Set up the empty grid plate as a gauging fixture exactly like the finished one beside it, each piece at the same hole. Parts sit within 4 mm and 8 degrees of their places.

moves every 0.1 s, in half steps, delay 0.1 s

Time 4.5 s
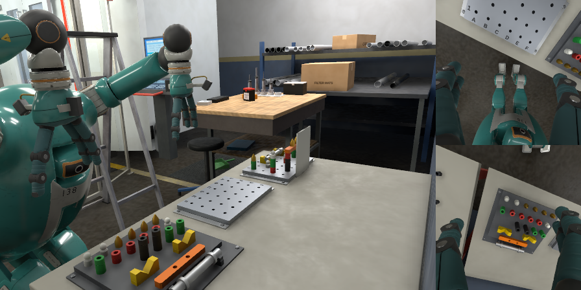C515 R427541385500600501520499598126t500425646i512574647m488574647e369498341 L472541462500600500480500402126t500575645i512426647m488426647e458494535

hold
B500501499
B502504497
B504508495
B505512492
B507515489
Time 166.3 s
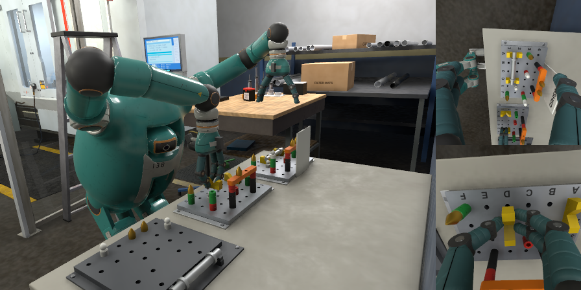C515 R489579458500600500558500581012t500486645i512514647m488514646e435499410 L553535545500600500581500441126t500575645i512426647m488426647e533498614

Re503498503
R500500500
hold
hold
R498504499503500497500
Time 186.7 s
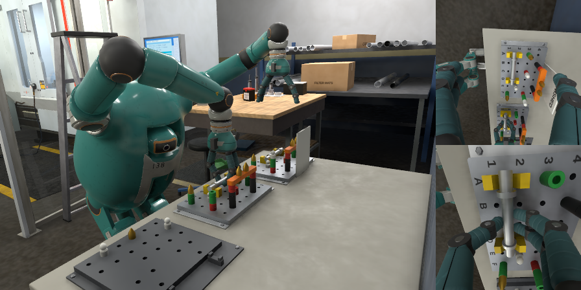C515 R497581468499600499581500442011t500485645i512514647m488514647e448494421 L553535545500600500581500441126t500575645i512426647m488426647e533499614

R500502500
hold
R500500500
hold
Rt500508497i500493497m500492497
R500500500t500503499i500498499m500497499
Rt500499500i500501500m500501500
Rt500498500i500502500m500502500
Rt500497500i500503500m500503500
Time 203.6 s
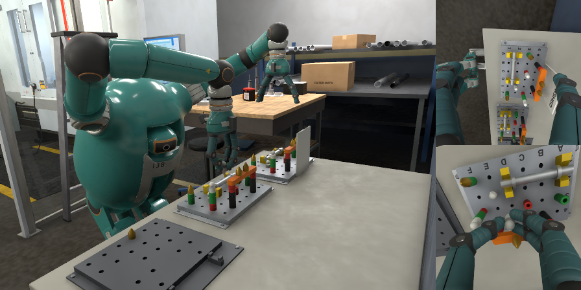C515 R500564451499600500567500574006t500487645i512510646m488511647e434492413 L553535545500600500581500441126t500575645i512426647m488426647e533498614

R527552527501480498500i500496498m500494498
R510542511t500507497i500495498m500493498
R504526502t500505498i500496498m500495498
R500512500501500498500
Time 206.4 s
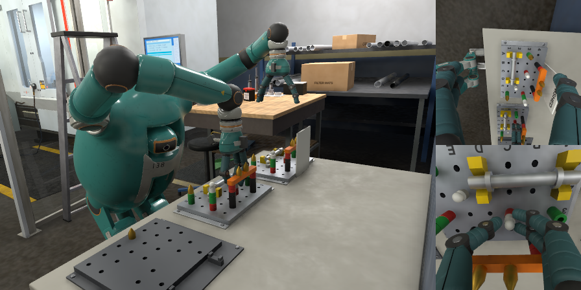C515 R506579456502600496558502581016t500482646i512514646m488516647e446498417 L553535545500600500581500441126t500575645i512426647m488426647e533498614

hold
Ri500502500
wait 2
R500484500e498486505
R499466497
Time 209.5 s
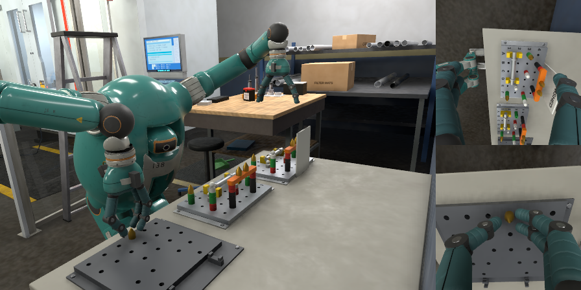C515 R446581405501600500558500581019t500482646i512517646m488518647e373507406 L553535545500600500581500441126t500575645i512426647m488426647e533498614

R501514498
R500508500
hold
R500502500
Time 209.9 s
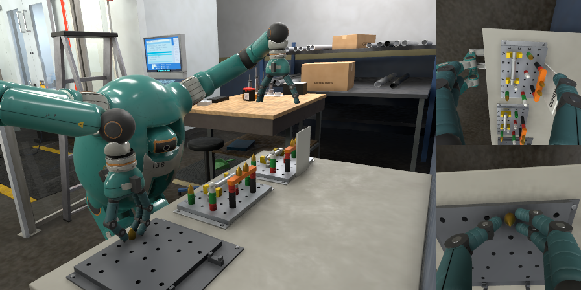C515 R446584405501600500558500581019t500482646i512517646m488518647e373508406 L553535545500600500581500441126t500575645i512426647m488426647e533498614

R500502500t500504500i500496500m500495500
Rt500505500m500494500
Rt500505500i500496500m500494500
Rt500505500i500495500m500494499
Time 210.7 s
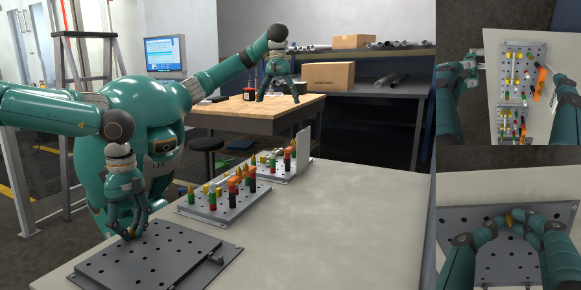C515 R446584405501600500558500581008t500487646i512513647m488511647e373508406 L553535545500600500581500441126t500575645i512426647m488426647e533498614

Rt500509496i500494497m500493497
hold
Rt500509496i500493498m500492497
hold
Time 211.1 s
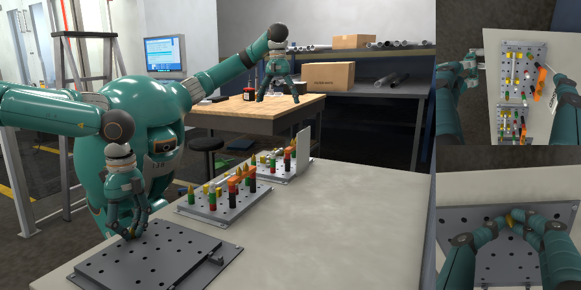C515 R446584405501600500558500581005t500489645i512512646m488510647e373508406 L553535545500600500581500441126t500575645i512426647m488426647e533498614

hold
R500484500
R503466503
R515452515
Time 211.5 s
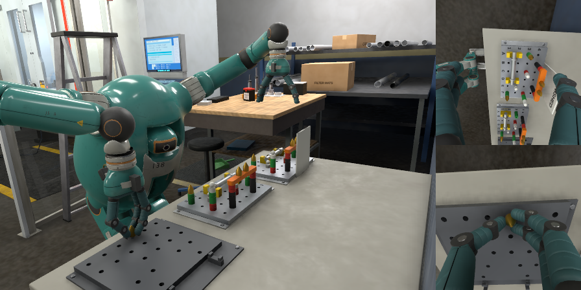C515 R446582405501600500558500581005t500489645i512512647m488510647e373508406 L553535545500600500581500441126t500575645i512426647m488426647e533498614

R533446530
R555452548
R570460564e579466489
R576470571
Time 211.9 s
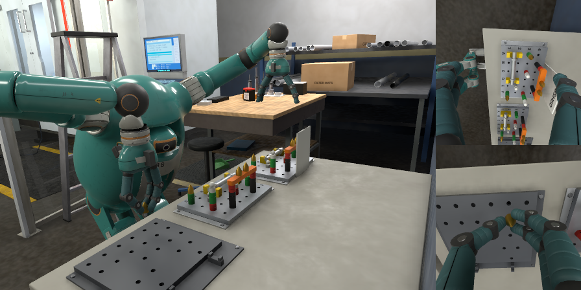C515 R455571413500600500558500581005t500489645i512512647m488510647e379505404 L553535545500600500581500441126t500575645i512426647m488426647e533498614

R579476574
R579482574
R579486574
R579490574e603474519
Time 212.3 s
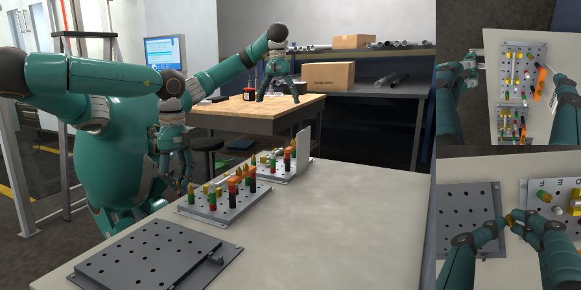C515 R472566429500600500558500581005t500489645i512512647m488510647e400498403 L553535545500600500581500441126t500575645i512426647m488426647e533498614

R579492574e602474527
R579494574e601480534
R579496574e597486538
R579500574e596494544
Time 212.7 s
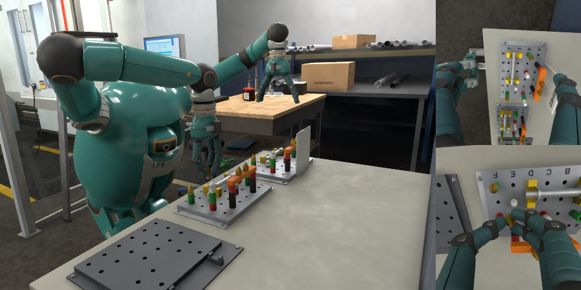C515 R490564446500600500558500581005t500489645i512512647m488510647e424492409 L553535545500600500581500441126t500575645i512426647m488426647e533498614

R579504574e594498550
R579508574
R575514572
R563524560
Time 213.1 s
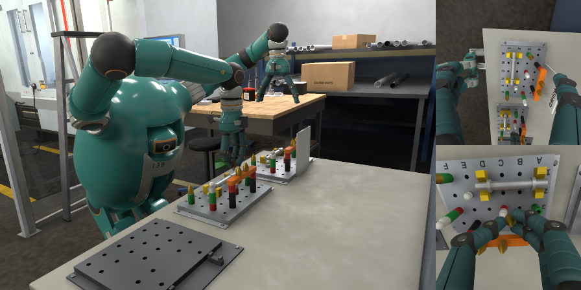C515 R509566464499600500558500581005t500489645i512512647m488510647e450493423 L553535545500600500581500441126t500575645i512426647m488426647e533498614

R548528545e552516540
R526526525
R508520508
hold
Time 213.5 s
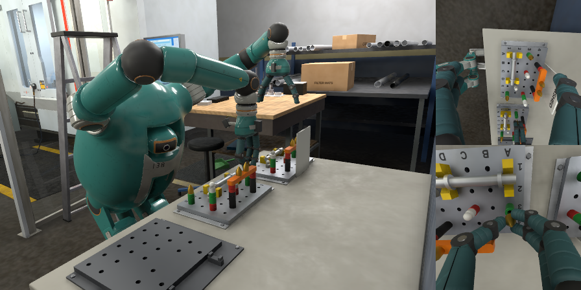C515 R516571470499600500558500581005t500489645i512512647m488510647e457496428 L553535545500600500581500441126t500575645i512426647m488426647e533499614

hold
R500500500
hold
hold
R498504499502500496500
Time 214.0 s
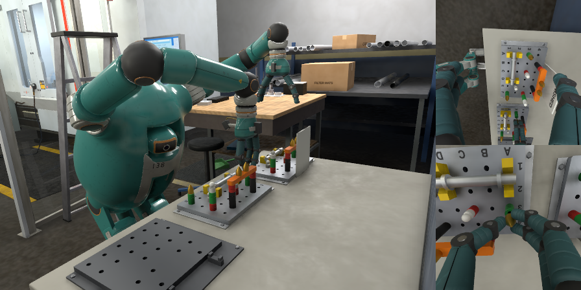C515 R516572470500600500558500581005t500489645i512512647m488510647e457496428 L553535545500600500581500441126t500575645i512426647m488426647e533498614

R498506499502500495500
R498508499502500496500
R501510498
R500512500
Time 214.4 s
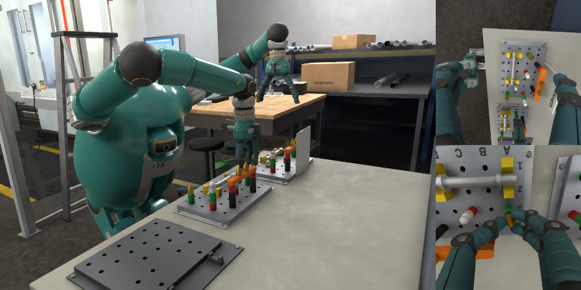C515 R516573470503600502558497581005t500489645i512512647m488510647e456497427 L553535545500600500581500441126t500575645i512426647m488426647e533498614

R500510500
R500508500
R500508500t500508497i500493497m500494498
R500506500
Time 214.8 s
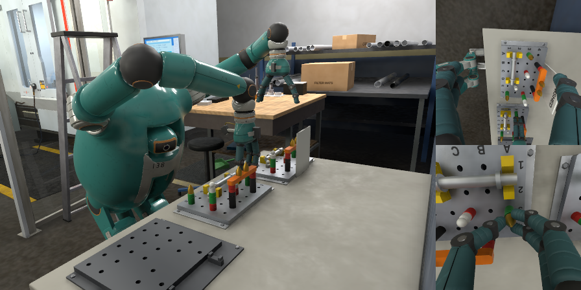C515 R516576470503600502558497581005t500489645i512512647m488510647e457498427 L553535545500600500581500441126t500575645i512426647m488426647e533498614

hold
hold
Rt500506498i500495498m500495498
Rt500502499i500498499m500498499
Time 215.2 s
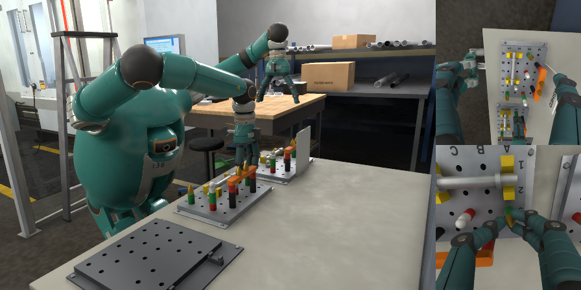C515 R516576470503600502558497581005t500489645i512511646m488510647e457498427 L553535545500600500581500441126t500575645i512426647m488426647e533498614

Rt500499500i500501500m500501500
Rt500498500i500502500m500502500
Rt500497500i500503500m500504500
Rt500496500i500504500m500505500
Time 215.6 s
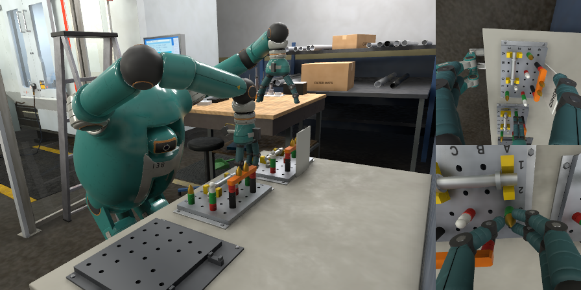C515 R516576470503600502558497581009t500486646i512513646m488512647e457498427 L553535545500600500581500441126t500575645i512426647m488426647e533498614

Rt500496500i500506500m500507500
Ri500503500m500504500
Ri500501500
hold
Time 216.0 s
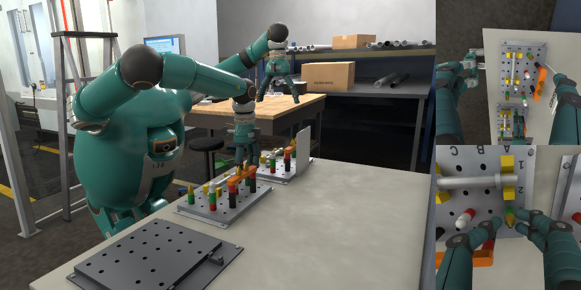C515 R516576470503600502558497581018t500482646i512518646m488518647e457498427 L553535545500600500581500441126t500575645i512426647m488426647e533498614

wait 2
R500484500
R498464499
R494444493e484470502
R489430484e475464498
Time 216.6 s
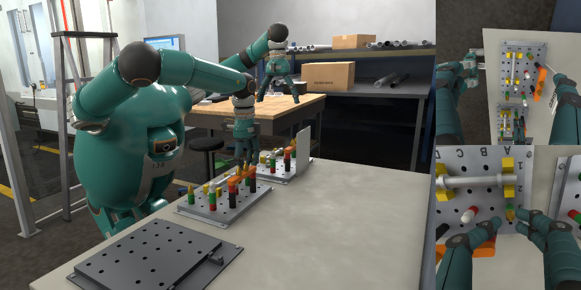C515 R516571470503600502558497581018t500482646i512518646m488518647e456497426 L553535545500600500581500441126t500575645i512426647m488426647e533498614

R475428467e459466484
R460434452499502502500
R450444439
R447454433499500502500
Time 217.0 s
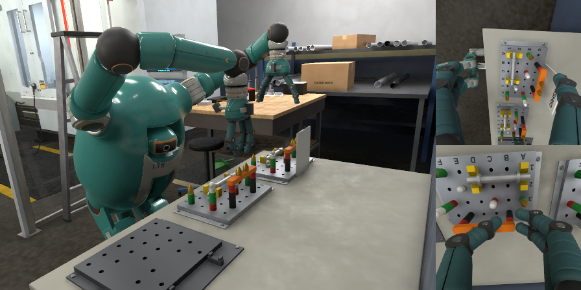C515 R509556462503600501559498581018t500482646i512518646m488518647e447489423 L553535545500600500581500441126t500575645i512426647m488426647e533499614

R444466429e428494460
R442474429e426494465
R439478425498500504500e425500467
R439482425e426506470
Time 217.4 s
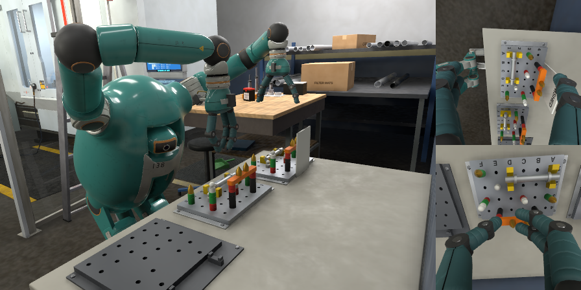C515 R496549446502600501558498581018t500482646i512518646m488518647e430487414 L553535545500600500581500441126t500575645i512426647m488426647e533498614

R439484425e425512471
R439488425e425514476
R440492423499500502500e427516481
R441494426e430518485
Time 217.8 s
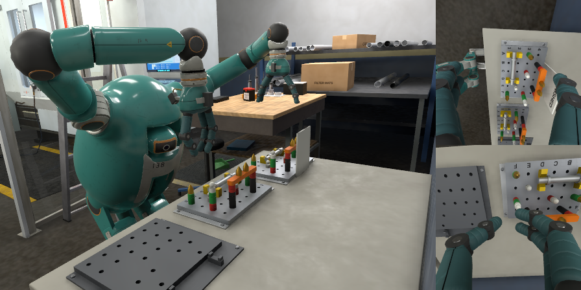C515 R482545429501600500558499581018t500482646i512518646m488518647e413490408 L553535545500600500581500441126t500575645i512426647m488426647e533498614

R447496433498500504500e439516489
R454496445
R469500462
R483500479
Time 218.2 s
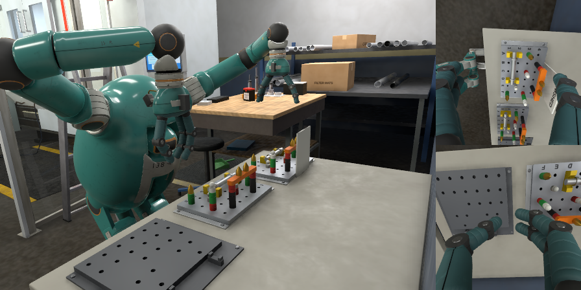C515 R471545416500600500558500581018t500482646i512518646m488518647e399493405 L553535545500600500581500441126t500575645i512426647m488426647e532498614

R493500490
hold
hold
hold
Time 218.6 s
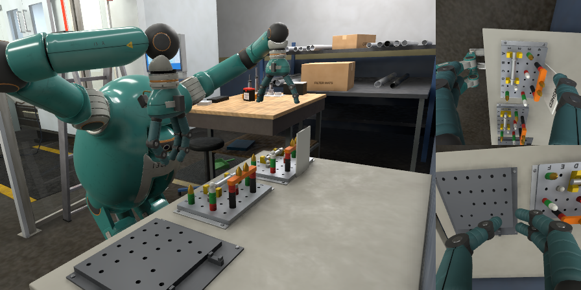C515 R470545414500600500558500581018t500482646i512518646m488518647e396495405 L553535545500600500581500441126t500575645i512426647m488426647e533498614

hold
hold
hold
hold
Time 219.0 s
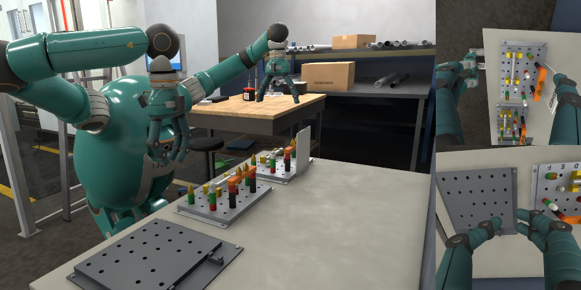C515 R470545414500600500558500581018t500482646i512518646m488518647e397495405 L553535545500600500581500441126t500575645i512426647m488426647e533498614

hold
hold
hold
hold
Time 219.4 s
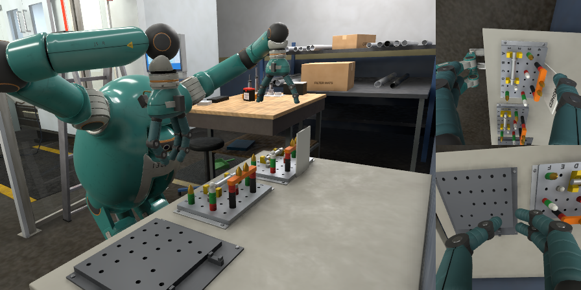C515 R470545414500600500558500581018t500482646i512518646m488518647e397495405 L553535545500600500581500441126t500575645i512426647m488426647e533498614

done
